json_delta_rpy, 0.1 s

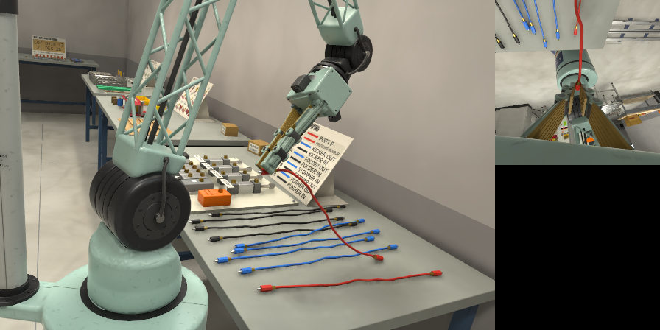R 205 -231 302, -47 48 -74, -86 -42 28, 13. Base. Camera -617 -176 534, 96 -1 -29, 3 -99 13

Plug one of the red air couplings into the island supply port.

{"arm": {"position": {"x": 2.6, "y": -4.1, "z": 27.6}, "rotation": {"roll": -2.7, "pitch": 1.5, "yaw": -1.2}, "grip": 0.00}}
